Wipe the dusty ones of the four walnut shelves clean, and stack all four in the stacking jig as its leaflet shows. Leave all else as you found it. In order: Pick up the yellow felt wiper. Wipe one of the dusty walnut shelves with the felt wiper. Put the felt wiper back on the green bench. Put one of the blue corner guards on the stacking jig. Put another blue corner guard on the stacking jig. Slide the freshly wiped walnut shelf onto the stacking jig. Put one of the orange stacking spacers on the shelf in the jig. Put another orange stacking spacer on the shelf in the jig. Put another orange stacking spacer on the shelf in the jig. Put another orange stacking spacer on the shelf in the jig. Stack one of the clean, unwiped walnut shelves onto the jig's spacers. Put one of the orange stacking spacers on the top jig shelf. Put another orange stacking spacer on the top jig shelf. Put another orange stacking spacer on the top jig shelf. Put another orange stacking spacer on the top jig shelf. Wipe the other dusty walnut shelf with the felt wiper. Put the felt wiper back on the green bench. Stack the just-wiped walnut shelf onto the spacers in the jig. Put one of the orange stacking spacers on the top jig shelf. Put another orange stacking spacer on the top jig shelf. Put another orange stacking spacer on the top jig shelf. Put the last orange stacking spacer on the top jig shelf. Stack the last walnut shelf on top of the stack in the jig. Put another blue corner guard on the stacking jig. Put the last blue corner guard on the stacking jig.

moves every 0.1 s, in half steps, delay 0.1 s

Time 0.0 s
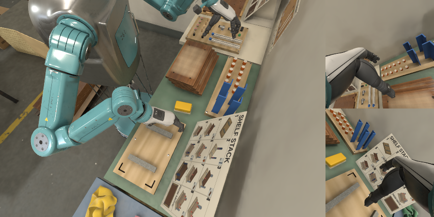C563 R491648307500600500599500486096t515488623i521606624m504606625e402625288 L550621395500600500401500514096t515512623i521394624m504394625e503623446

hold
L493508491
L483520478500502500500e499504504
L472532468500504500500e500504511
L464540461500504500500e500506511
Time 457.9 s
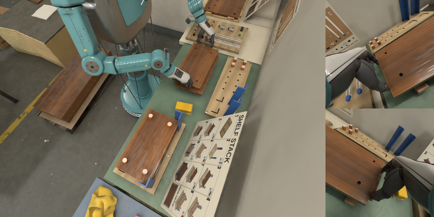C563 R515685381511597521588501453046t510505624i512589625m506544571e415636379 L551685448489597480411500545047t510496624i512410625m506456571e517618538

Rt506497500i503502500 Lt506502501i503499501m500500502
Rt507497500i504502500m500500501 Lt507502501i504499501
R506494513t508497501 L492494488t508502501
Rt509497501i505501501 Lt509502500i505499500
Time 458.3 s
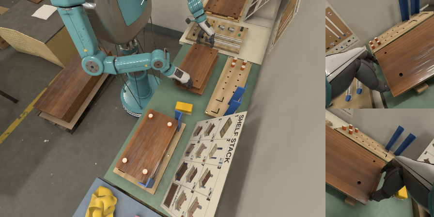C563 R515685381511597521588501453048t510504624i512590625m506543574e415636379 L551685448489597480411500545049t510496624i512409625m506456574e517618538

R506492513t510497500i506502501 L492492488t507502500i504499500
Rt511497500 L492492486t505500500i503500500m500500499
R508490514t511497500i506502501 L492490486i502501500
R508490514 L492490486
R508490514t510497500i505502500
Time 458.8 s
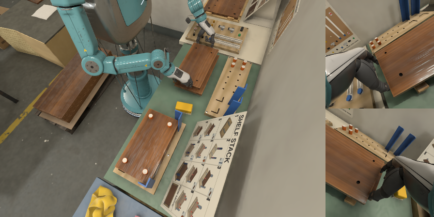C563 R515684381510597521588500453049t513503624i515590626m506543574e415636378 L551684449489597480411499545048t510496624i512409625m506456573e517617538

Rt504500500i501502500
Rt502500500m500500499 L490494486
Ri500501500 Li503500501
Rt503500500
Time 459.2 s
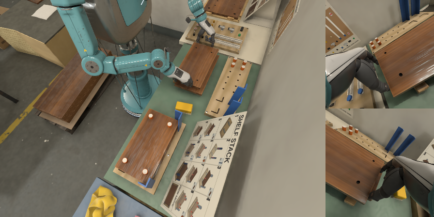C563 R515684381511597521588500453049t511504624i513591626m506543574e415636378 L551684448489597480411499545048t510496624i512409625m506456573e517617538

R505496510 L491496484
R502496505 L489496479
R501498503 L484498475497502503500
R502498501503496499500 L482498474497500503500
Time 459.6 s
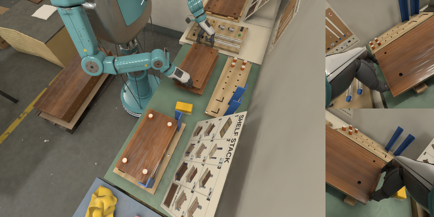C563 R514684380511597521588500453048t510504624i512591625m506543573e415636378 L550684447489597480411499545048t510496624i512409625m506456573e517618537

R502498501 L482498474
R502498501 L482498474
R503502503503496497500 L486500475
R505504508 L488502481
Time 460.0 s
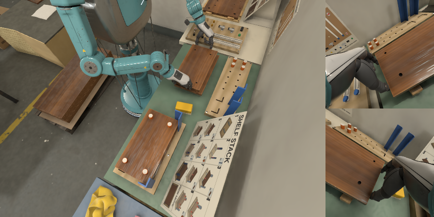C563 R513685377510597521589501454048t509504624i512591625m506543573e414635376 L548684445489597480410499544048t510496624i512409625m506456573e516620535

R508504512 L489504483
R508502514 L489504485
R507502515 L490502486
L490500486
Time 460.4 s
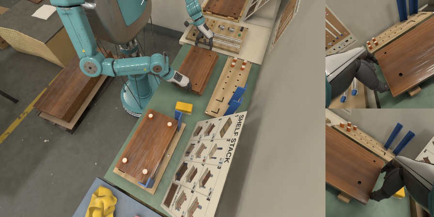C563 R513686377510597521589501454048t509504624i512591625m506543573e414635376 L548686444489597480410499544048t510496624i512409625m506456573e515620534

R507500515
hold
hold
R503498508 L493496491
R501498503 L496496499
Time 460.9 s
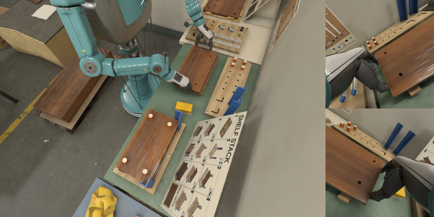C563 R513687377510597521589501454048t509504624i512591625m506543573e414635376 L548687444489597480410499544048t510496624i512409625m506456573e515620534

R500500500 L497498501
R501502498 Lt504501500
R500504500m500500499 L497502497t503500500i502501500
R501506503 L497506497
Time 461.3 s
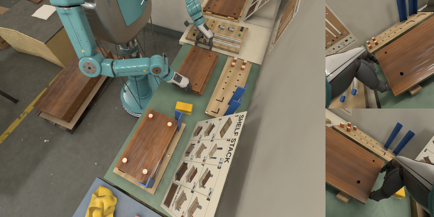C563 R513687376510597522589501455049t512504624i514591626m506543573e414635375 L548687445488597479411499545049t513496624i513409625m506456573e515620535

hold
hold
hold
R499502497 L499502502
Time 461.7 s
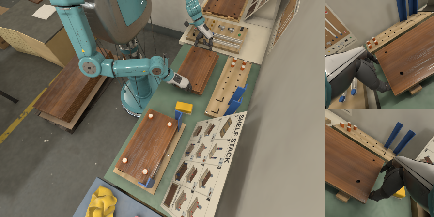C563 R513687376510597522589501455049t512504624i514591626m506543572e414635375 L548687445488597479411499545049t513496624i513409625m506456573e515620535

R498502493 L502502505
L502502505
L501502503
R501498498t501499500m500500502
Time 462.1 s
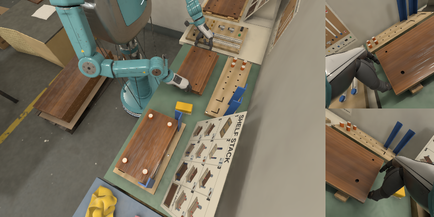C563 R513688375511597522589501455049t514503624i515591626m506543572e413634375 L549687446488597478411499545049t515496624i515410625m506456573e515620536

R500500500 L500500500
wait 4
Lt500501500i500499500m500500501
R502500505 L499500497
R505500508 L497500492
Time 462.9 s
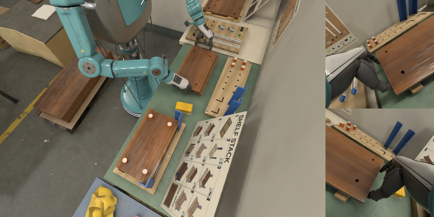C563 R513688375511597522589501455050t515503624i515592626m506543574e414635375 L549687446488597479411499545049t515497624i515409625m506456574e515620536

R506500513 L494500487
R506500513 L493500485
R506500513 L492500486t502500500i502500500
R506500513t505499501
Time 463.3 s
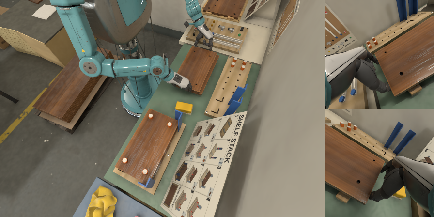C563 R514688376510597522589501455050t511503624i513591626m506543574e414635376 L548687445489597479411499545050t512498624i513409625m506456574e515621535

R506500513i503500500 Lt504500501
R507500515t506500501 L492500488t505500501i503499501
Rt508500500i504500499 Lt506500501i504499501
R506500517 L493500489
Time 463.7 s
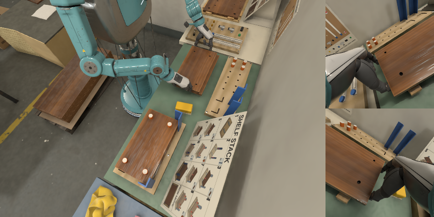C563 R514688376510597521589501454050t511502624i513591625m506543574e415635376 L548687445489597480410499544050t511497624i513409625m506456574e515621535

R508500518t509500500 Lt507500500
Rt510500500i505499500 Lt508500500i505499500
Rt511500500i505499501 Lt509500500
Rt511500501 Li506499500
Rt512501501i506499502 Lt510500501
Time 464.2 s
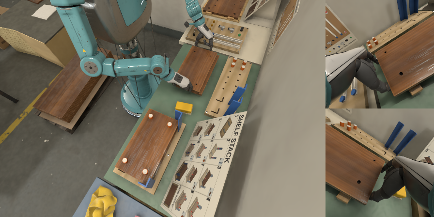C563 R514688376510597521589501454050t512502624i514591624m506543574e415635376 L549687445489597480410499544050t512497624i514409625m506456574e515621535

Rt513501501i506498502 Lt510500500
Ri506499501 Li505500501
R506498517t513501500 L489498485t510500500
R506496517 L489496485
R506492517 L490494486t511501501
R507490515t512502500 L490490486i505501501
R507488515t512502500 L489488485t511501500
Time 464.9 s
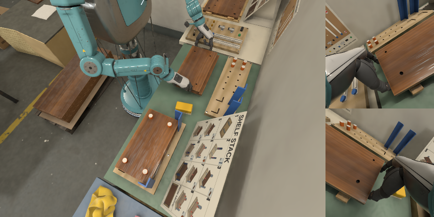C563 R513687376510597521589501454050t515502624i516591625m506543574e414635376 L549687446489597480410499544050t514497625i515409625m506456574e515620535

R507486515i504499501 L489486485
R507484515 L490484486
R507484515 L490484486t511501500
R508484514 L489484485
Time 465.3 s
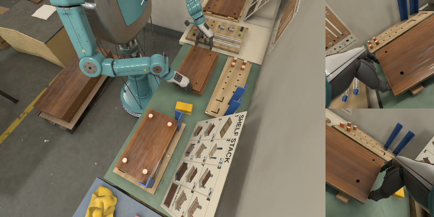C563 R513685376510597521589501455050t515502624i516591626m506543574e414635376 L549685446489597480410499544050t515498624i516409626m506456574e516620536

R508486514t512502500i503499500 L489484485
R507488515
R507492515 L491492484i503500500
Ri502499500
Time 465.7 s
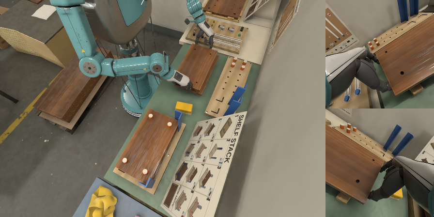C563 R513684376510597521589501455050t515502624i516591626m506543574e414634375 L549684446489597480410499544050t515498624i516409626m506456574e516619536

hold
L489494485
R503490516 L485490488t511500500i503500500
R497484520 L480482490i503500499
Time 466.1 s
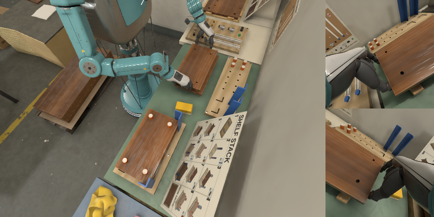C563 R513683376509597521589501455050t515502624i516591625m506543574e414634375 L549683446489597480411499545050t515498625i516409626m506456574e516619537

R489476524t512502501i502499501 L472474494
R482468525 L467468498496502500500i502500500
R479466526503500497500 L464464499i502501500
R479466526 L466462500i502500501
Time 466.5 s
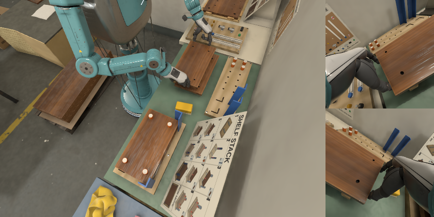C563 R509678378510597521589501455050t515502625i516591626m506543574e409634374 L544678448489597480411499545050t515498624i515409625m506456574e515618541

R479464526503500497500 L466464500t510499499i502501500
R479464526t512502500 L463464501496500500500
R479466526503500497500i501499500 L463464501i503500501
R479466526t512502499 L465464502i503501501
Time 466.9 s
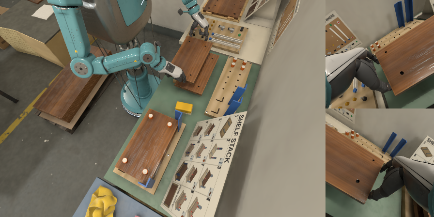C563 R503671381511597521589500455050t515502625i515591626m506543574e404634374 L539671451490597479411500545050t515497624i515409625m506456574e514616545

R480466524 L468464501497502501500i503501501
R483468523 L470468499t511500501i503501501
R485474522t513503500i502499500 L473474498
R490482520503500497500i502499499 L475480497496500500500
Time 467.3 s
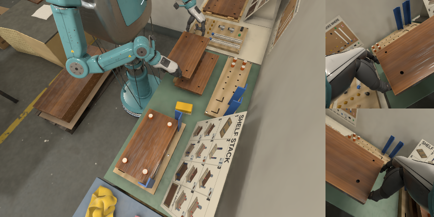C563 R499666383511597521589500455050t515502624i515591626m506543574e400633373 L534665453490597480411500545050t515497624i515409626m506456574e514614548

R498488516 L483486494i503500500
Ri502500500
R504496512i502499500
hold
L490494488
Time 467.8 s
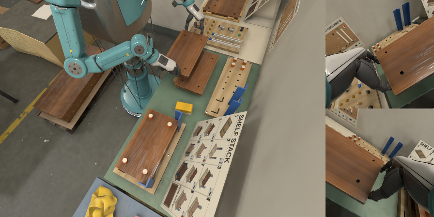C563 R498665384511597521590499455050t515502624i515590625m506543574e400633373 L533664454490597479411500545050t515497625i515409626m506456574e514614549

Ri502500501 L490494488497502501500
R504496512503500499500
R505496515
Rt513503501
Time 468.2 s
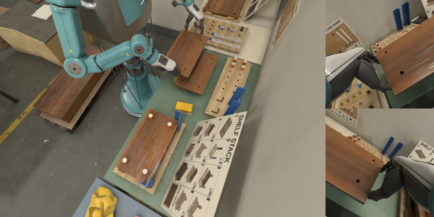C563 R498665384511597521590499456050t515503624i515591625m506543574e400633373 L533664454490597480411500545050t515497625i515409625m506456574e514614549

Ri503499501
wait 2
Li503501500
Ri503500500 L490496488496502500500
R505496515503498497500
R505496515503496497500t514502499 L490494486496504500500t511500499
hold
